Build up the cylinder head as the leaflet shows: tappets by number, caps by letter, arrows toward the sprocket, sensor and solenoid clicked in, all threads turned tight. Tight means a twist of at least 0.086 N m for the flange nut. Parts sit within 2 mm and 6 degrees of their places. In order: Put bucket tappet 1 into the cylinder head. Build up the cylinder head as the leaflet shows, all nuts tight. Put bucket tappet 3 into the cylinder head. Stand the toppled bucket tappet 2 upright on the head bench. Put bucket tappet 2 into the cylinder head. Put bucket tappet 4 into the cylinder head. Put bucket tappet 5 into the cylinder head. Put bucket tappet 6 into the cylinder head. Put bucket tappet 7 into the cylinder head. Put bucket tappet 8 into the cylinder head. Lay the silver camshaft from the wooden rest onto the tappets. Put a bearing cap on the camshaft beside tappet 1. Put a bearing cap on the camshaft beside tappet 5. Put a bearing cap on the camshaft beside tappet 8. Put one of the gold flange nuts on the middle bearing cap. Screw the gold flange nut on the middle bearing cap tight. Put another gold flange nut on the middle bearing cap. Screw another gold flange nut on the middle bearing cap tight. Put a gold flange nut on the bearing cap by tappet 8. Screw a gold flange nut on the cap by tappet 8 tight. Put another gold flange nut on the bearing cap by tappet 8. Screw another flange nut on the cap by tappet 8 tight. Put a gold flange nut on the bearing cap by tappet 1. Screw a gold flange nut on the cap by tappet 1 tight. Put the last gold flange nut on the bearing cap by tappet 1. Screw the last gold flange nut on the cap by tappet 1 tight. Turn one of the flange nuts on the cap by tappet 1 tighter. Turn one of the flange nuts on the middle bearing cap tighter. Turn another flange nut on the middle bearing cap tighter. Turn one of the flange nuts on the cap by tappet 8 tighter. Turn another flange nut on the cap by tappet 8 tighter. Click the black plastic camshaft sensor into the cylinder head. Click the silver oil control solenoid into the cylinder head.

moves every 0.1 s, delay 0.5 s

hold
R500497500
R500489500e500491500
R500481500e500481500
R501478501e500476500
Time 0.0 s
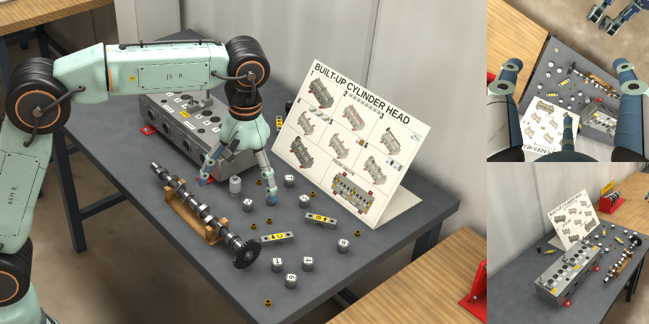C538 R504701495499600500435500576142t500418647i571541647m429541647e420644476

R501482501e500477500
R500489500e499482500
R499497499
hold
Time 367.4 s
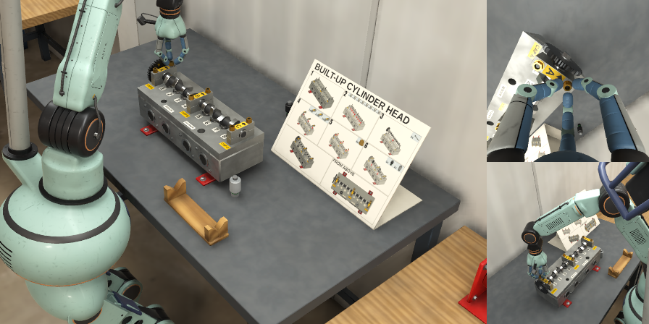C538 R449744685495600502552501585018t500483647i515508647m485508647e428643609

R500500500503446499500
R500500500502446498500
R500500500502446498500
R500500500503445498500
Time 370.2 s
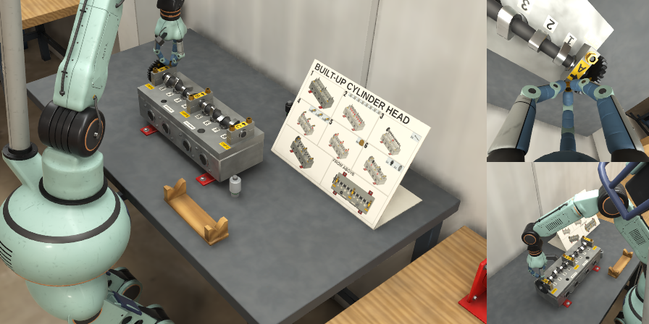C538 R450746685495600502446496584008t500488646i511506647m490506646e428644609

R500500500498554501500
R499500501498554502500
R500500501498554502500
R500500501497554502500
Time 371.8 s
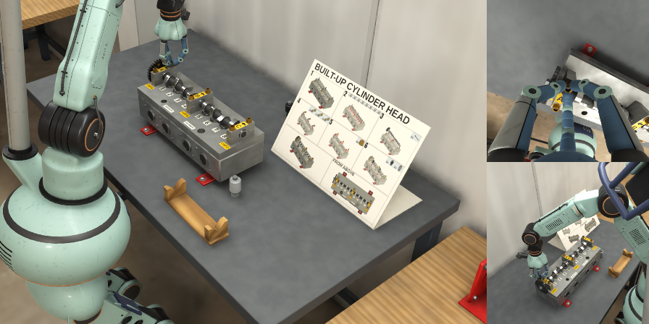C538 R449746685495600502538504407009t500488647i511506647m489506646e428643609

R500499500503445499500m499501500
R500500500503444498500
R500500500503445498500
R500500500502445498500
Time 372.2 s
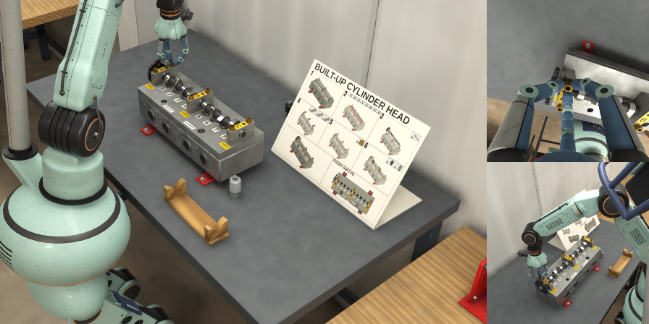C538 R449745685495600502562504422016t500484647i514508647m486507647e428643609

R500500500502445498500
R500500500502445499500
R500500500503444499500
R500500500503445499500
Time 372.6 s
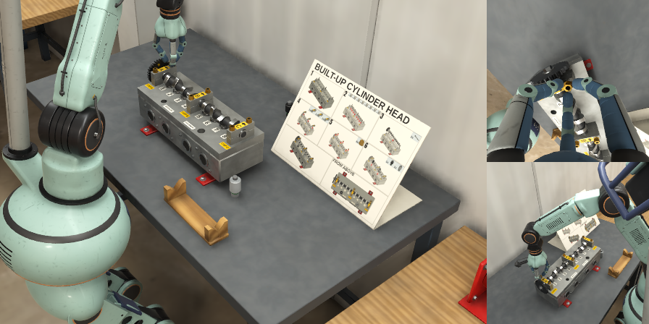C538 R449745685495600503600505493017t500483647i515508647m486508647e428643609

R500500500502446498500
R500500500502445498500
R500500500502445499500
R500500500503445499500
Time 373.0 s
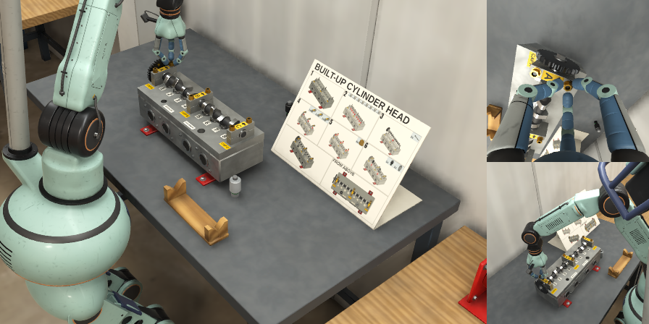C538 R449745685495600502571502571018t500483647i515508647m485508647e428643609

R500500500503445498500
R500500500503445498500
R500500500502446498500
R500500500502445498500
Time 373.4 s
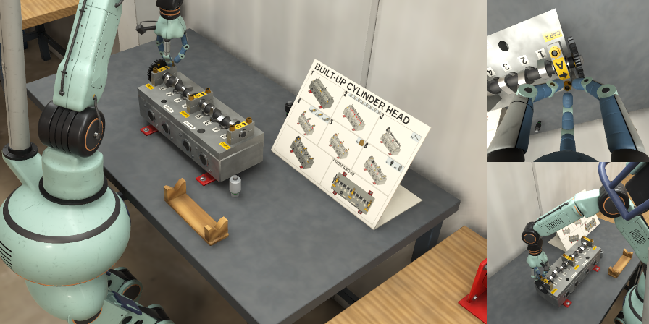C538 R449744685495600502495498600018t500483647i515508647m485508647e428643609

R500500500503445499500
R500500500503444499500
R500501500503445498500
R500502500502445498500t500506500i494497500m505498500
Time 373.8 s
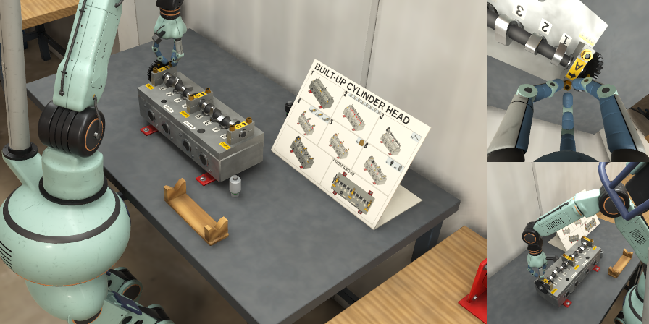C538 R449745685495600502416495554018t500483647i515508647m485508647e428643609

R500503500502445498500
R500503500503449498500t500506500m505497500
R500502500502468499500t500500499i499500499
Rt500504497i494496496m505497497
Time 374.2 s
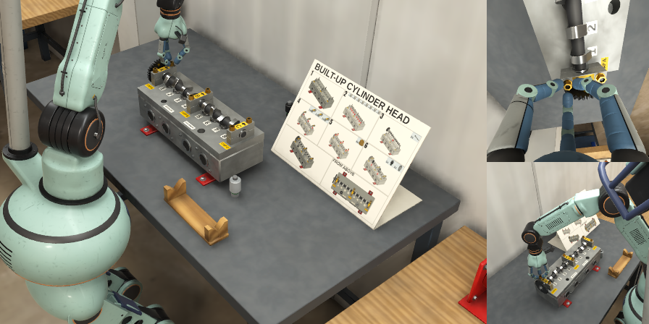C538 R449745685495600502404496473017t500483647i515508647m485508647e428643609

Rt500508496i490493494m509496495
R500500500500500500500i491494495
R500500500t500507497
R500500500500504500500
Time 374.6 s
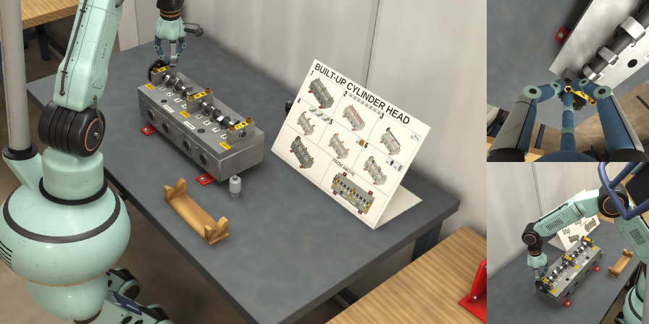C538 R450746685495600502435499424010t500487648i512507648m488506648e428643609

R500500500499523501500i492494496
R500500500498544501500
R500500500497554502500t500507497i491494495m508495495
R500500500497556502500t500508496i489494494m509494494
R500500500497555501500t500509496i488493493m510494494
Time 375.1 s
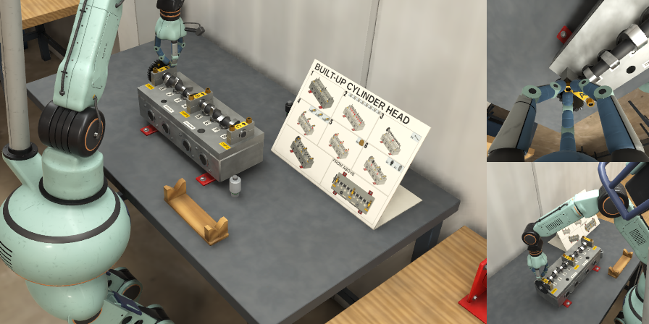C538 R449746685495600502435499424008t500488647i511507647m489506647e428643609

R500500500498554501500i487493493m510493494
R500500500498555502500
R500500500498555502500
R500500500497554502500
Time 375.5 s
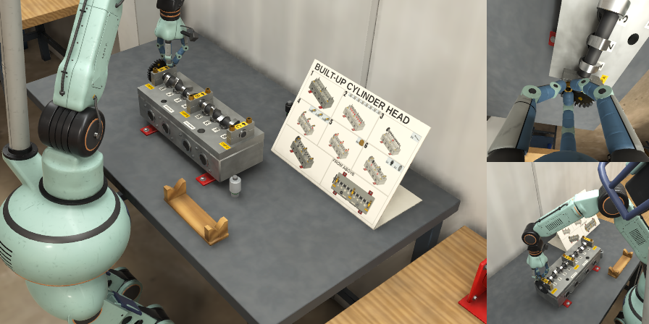C538 R450746685495600502402495480008t500488647i512506647m490507646e428644610

R499500500497554502500
R499500500497555502500
R500500500498556502500
R500500500498555501500
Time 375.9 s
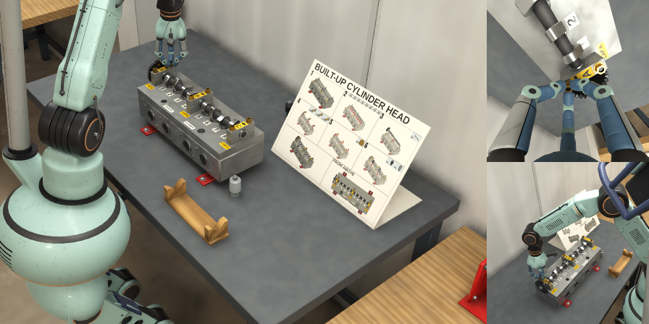C538 R450746685495600502420495560008t500488647i512505647m490506646e428644609

R499500501497554501500
R500500501497556502500
R500500501498556502500
R500500500498555502500
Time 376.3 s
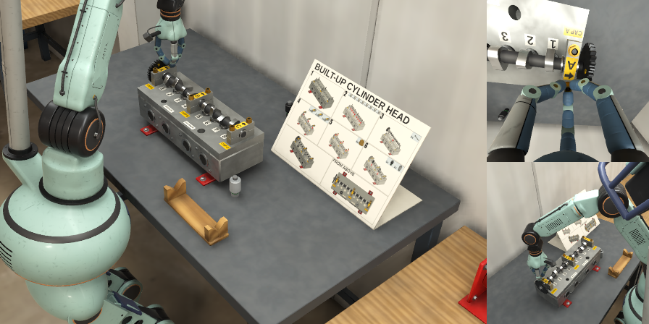C538 R450746685495600502491498600008t500488647i511505647m490506646e428644609

R500500500498555502500
R500500501497556501500
R500500501497554501500
R500500501498555502500
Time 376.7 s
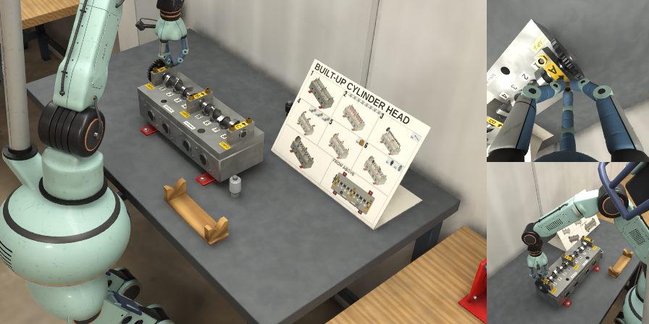C538 R450746685495600502568502573008t500488647i511505647m490506646e428644610

R500500501498555502500
R500500501497555501500
R500500501497555501500t500507496i491495495m508495495
R500500500498556501500t500502499i497498499m503498499
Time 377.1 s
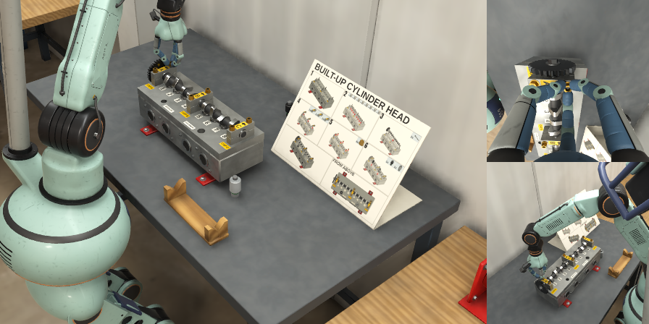C538 R450746685495600502600505498008t500488647i511505647m490506646e428644610

R500500500498548501500t500499500i501500500m499500500
R500498500500508500500t500497500i503501500m497501500
R500497501502466499500t500495500i504502500m496502500
R500497500502449499500t500496500
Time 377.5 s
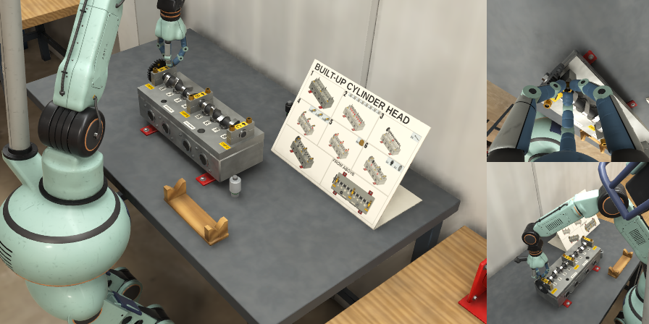C538 R449746685495600502565504424008t500488647i511506647m490506646e428644610

R500498500502445499500i502502500
R500499500503445498500
R500500500503445498500
R500500500502444499500
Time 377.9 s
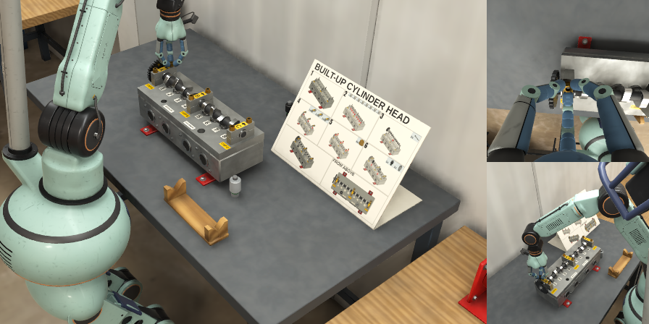C538 R449746685495600502535504406013t500486647i513506647m487507647e428643609

R500500500502444499500
R500500500503445499500
R500500500503444498500
R500500500503446498500
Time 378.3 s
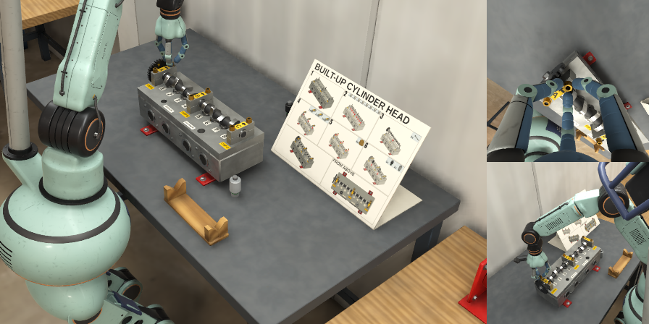C538 R449745685496600503592505462019t500482647i515508647m485508647e428643609

R500500500502444498500
R500500500502444498500
R500500500502445499500
R500500500503445499500
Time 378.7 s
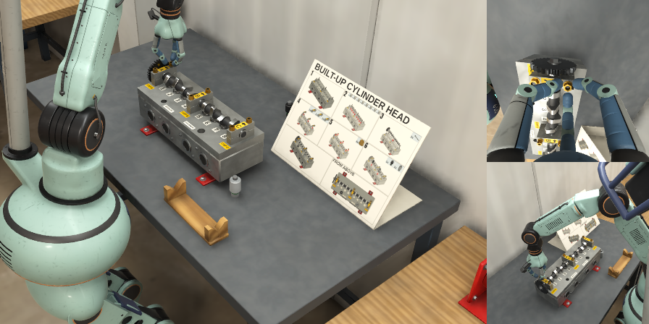C538 R449745685495600502590504544019t500482647i515509647m485508647e428643609

R500500500503445499500
R500500500502445498500
R500500500502444498500
R500500500503444498500
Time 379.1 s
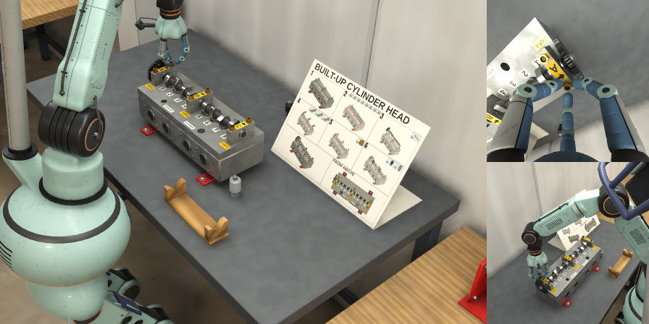C538 R449745685495600502526499597019t500482647i515509647m485508647e428643609

R500500500503445498500
R500500500503445498500
R500500500502445499500
R500501500502446499500
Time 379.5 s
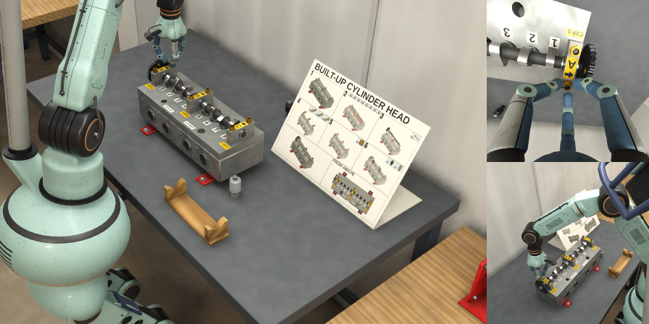C538 R449745685495600502437495577019t500482647i515509647m485508647e428643609

R500502500503446498500t500506500i495497500m505497500
R500503500503446498500
R500503500502448498500t500506499i494497499
R500502500502467499500t500501499i498499499m505497499
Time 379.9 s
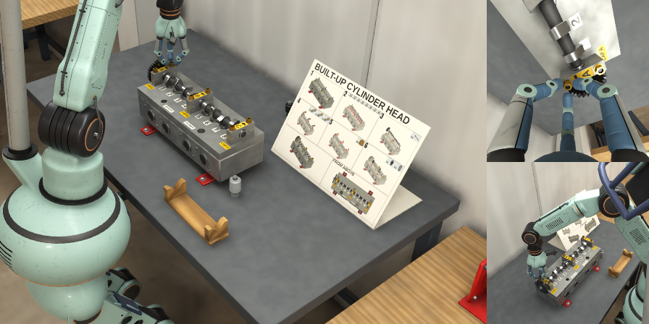C538 R449745685495600502401495514019t500482647i515509647m485509647e428643609

Rt500504498i495497497m505498497
Rt500507497i491494495m508496495
Rt500511495i488492493m512494493
R500500500499504500500t500509496i490493494m510495495
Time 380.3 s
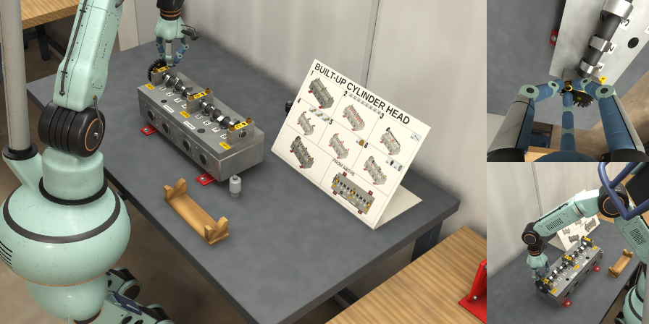C538 R449746685495600502423498437011t500487647i512507648m488507647e428644610

R500500500498523501500
R500500500498544501500i490493494m510495494
R500500500498554501500i489493494m510494494
R500500500498556502500t500509496m511494494
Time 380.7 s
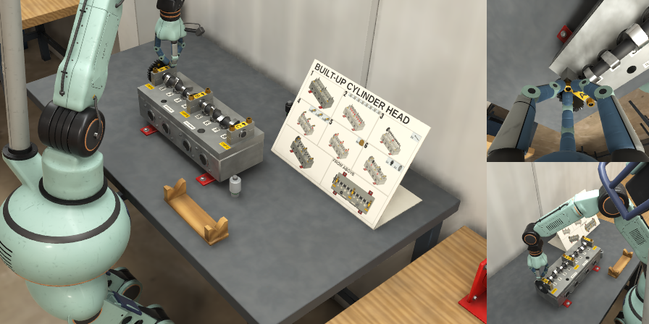C538 R449746685495600503436499423009t500488647i511507647m489506646e428644609

R500500500497554502500i488493494
R500500500497554502500i488493493
R500500500497556502500
R500500500497555501500
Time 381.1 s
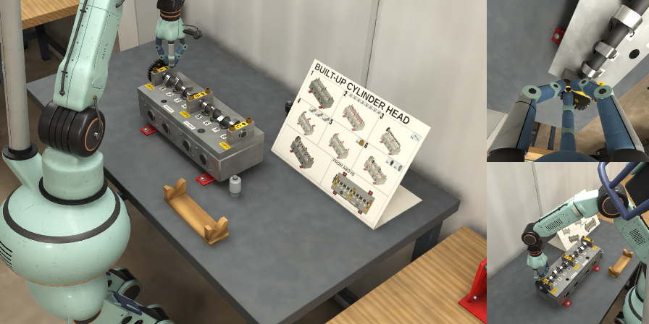C538 R449746685495600502409497459008t500488647i511506647m490506646e428644610

R499500500497555501500
R499500500498555502500
R499500500498555502500
R499500500498555502500
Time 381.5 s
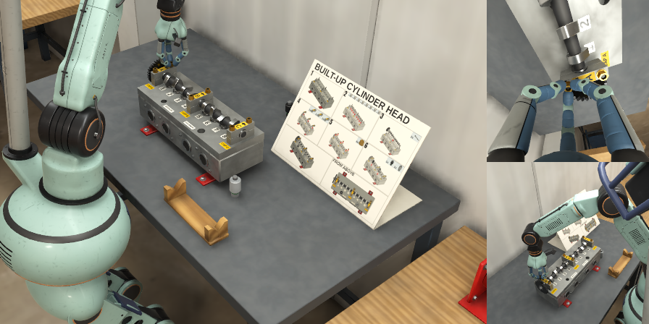C538 R450746685495600502409495541008t500488647i512506647m490506646e428644610

R499500501497555502500i487494493m510493494
R500500501497556502500
R500500501498554501500
R499500500498555501500
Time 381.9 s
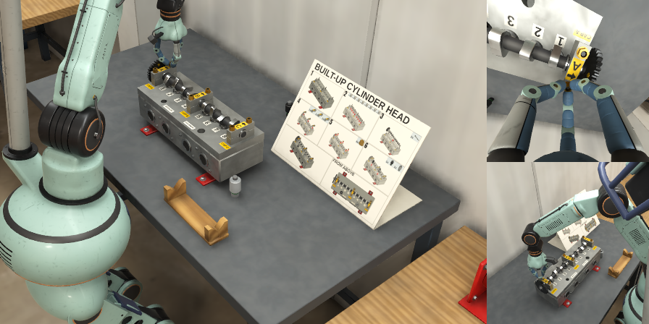C538 R450746685495600502480497598008t500488647i511506647m490506646e428644610

R499500501498556502500
R500500501498556502500
R500500501498555502500
R500500501497555502500i489493494
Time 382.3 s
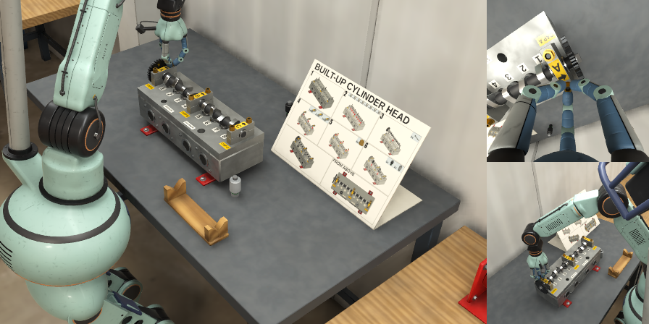C538 R450746685495600502551501586008t500488647i511506647m490505646e428644610

R500500501497555502500
R500500501498555501500
R500500500498554501500
R500500501497555501500t500507496i492495495m508495495
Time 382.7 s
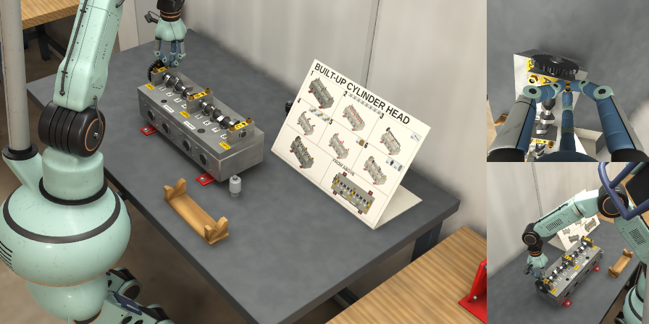C538 R449746684495600502598504519008t500488647i510506647m489505646e428644610

R500500501497555502500t500502499i497498499m503498499
R500500500498548501500t500499500i501501500m499500500
R500498500500508500500t500496500i502501500m497501500
R500497500502467499500t500495500i504502500m496502500
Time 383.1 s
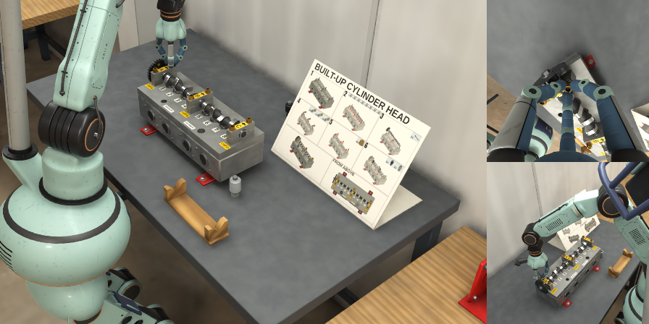C538 R449746684495600502572505431008t500488647i511506647m489506646e428644610

R500497500502449499500
R500498500502445498500m498501500
R500499500503444498500
R500500500503445499500
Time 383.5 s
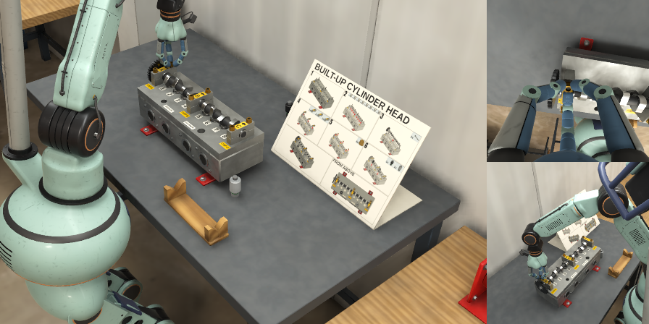C538 R449746685495600502522503402011t500487647i512507647m488506647e428644610

R500500500503444499500
R500500500502445498500m500501500
R500500500502445498500
R500500500503444499500
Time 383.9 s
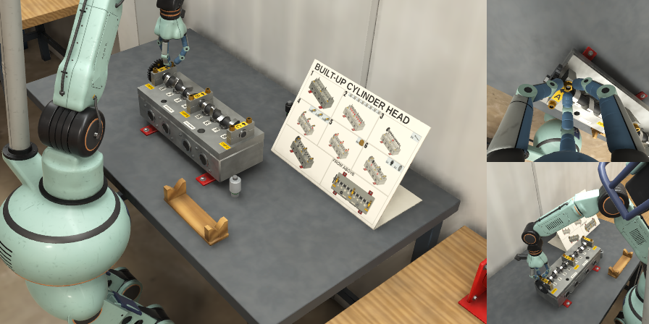C538 R449745685496600502583505444018t500483647i515509647m485508647e428643609

R501500500503444499500
R501500500502445498500
R500500500502445498500
R499500500503445499500
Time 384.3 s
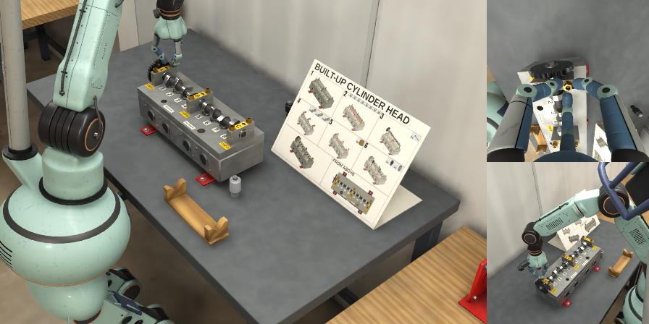C538 R449745685496600502597504524019t500482647i515509647m485508647e428643609

R500500500503445499500
R500500500502445498500
R500500500502445498500i500500499
R500500500503445498500
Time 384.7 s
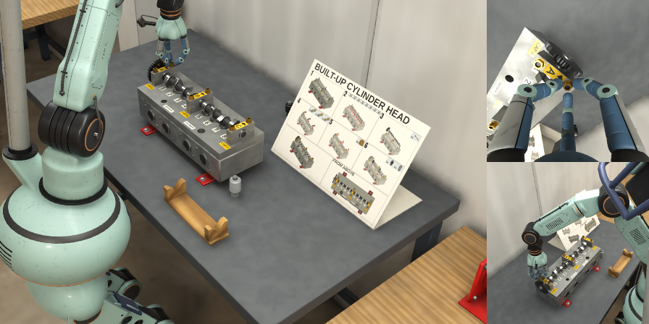C538 R450745685495600502536500593019t500482647i515509647m485509647e428643609

R500500500503444498500
R500500500502444498500
R500500500502446499500
R500500500503445499500
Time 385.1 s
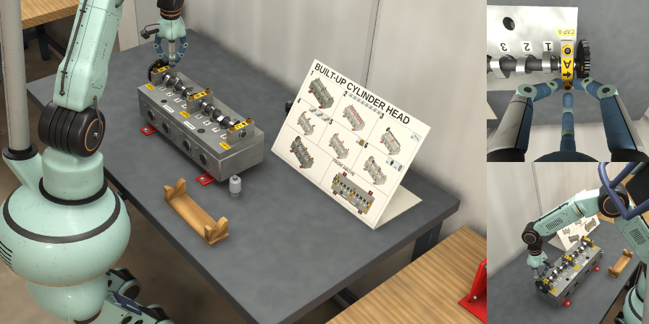C538 R449745685495600502465496593019t500482647i515509647m485509647e428643609

R500501500503445498500
R500502500503446498500t500506500i497498501m505497500
R500503500502445498500
R500503500502449498500t500506499i496498500
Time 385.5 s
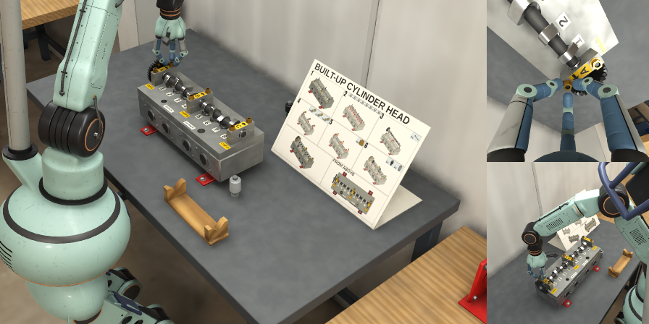C538 R449745685495600502406495535019t500482647i515509646m485509647e428643609

R500502500502469499500t500506499i495497499m501499499
R500501500501489500500t500502499i498499499m502500499
R500501500t500505498i494496497m507498497
Rt500508496i491494495m511495495
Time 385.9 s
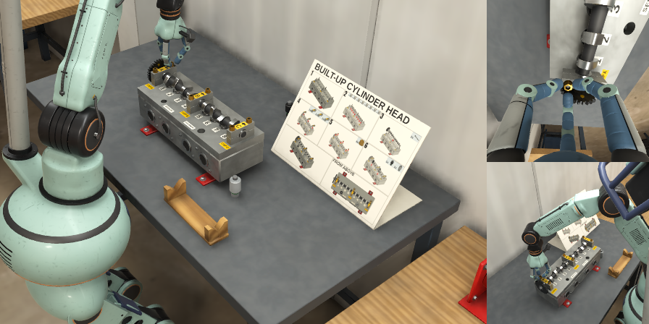C538 R449746685495600502412497453015t500485647i514508647m487508647e428644610

R499501500499504500500t500510495i489492493m513494493
R500501500499524501500t500509495
R500501500498545501500
R500500499497554501500i488494494
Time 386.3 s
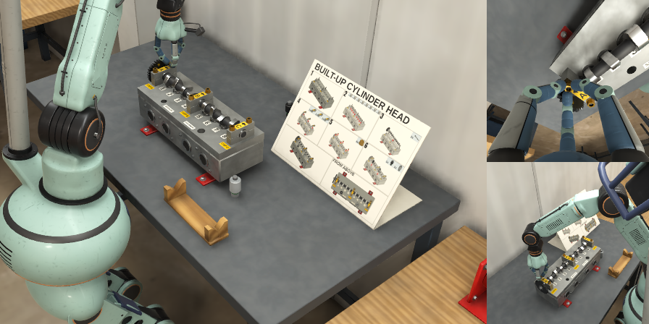C538 R450746685495600502436499423010t500488647i512507647m488506647e428644610

R500500500497555502500i488495494
R500501500498555502500
R500500500498556502500m510493495
R499500500497557502500
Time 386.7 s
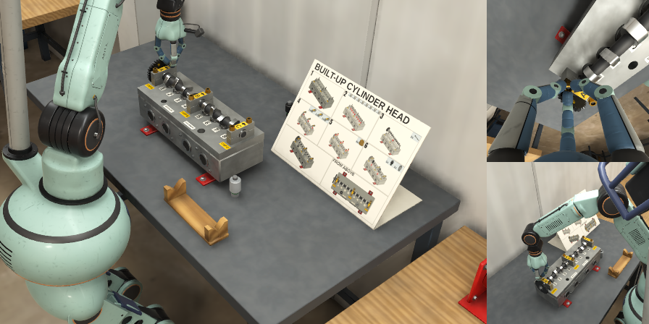C538 R450746685495600502413497450008t500489647i512506646m490506646e428644610

R499500500497557502500
R499500500497556502500
R499501500497556502500
R499501500497555501500
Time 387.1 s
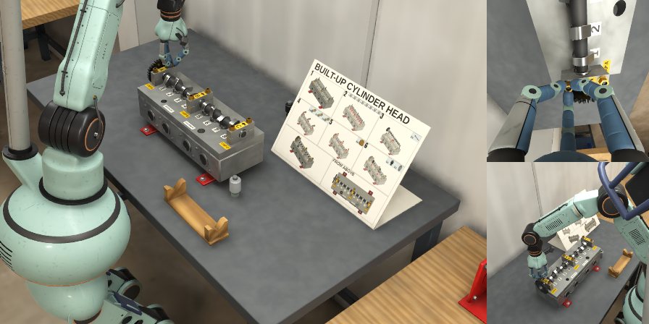C538 R450746685495600503402495521008t500489646i512506647m490506646e428644610

R499500501497556501500
R499501501498556502500
R500501501498555502500
R500500501498556502500
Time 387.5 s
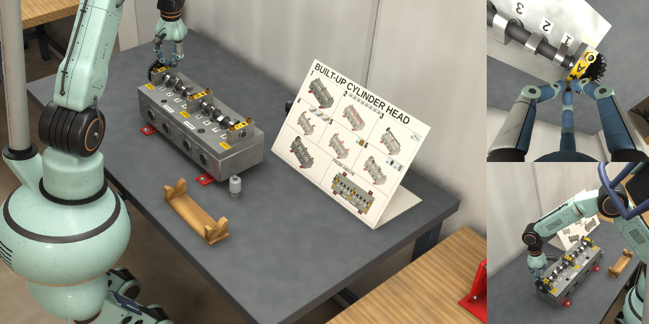C538 R450746685495600502453496588008t500488647i511506647m490505647e428644610

R500500501498556502500
R500501501497556502500
R500501501497557502500
R500500501498556501500
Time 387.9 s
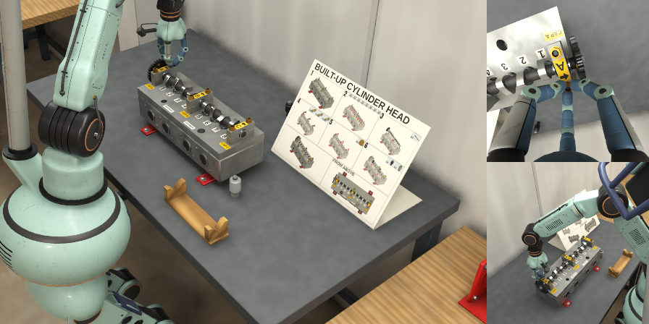C538 R450746684495600502544500590008t500488647i511506646m490505647e428644610

R500500501498555501500
R500500501498556502500
R500501501497556502500
R500501501497555501500
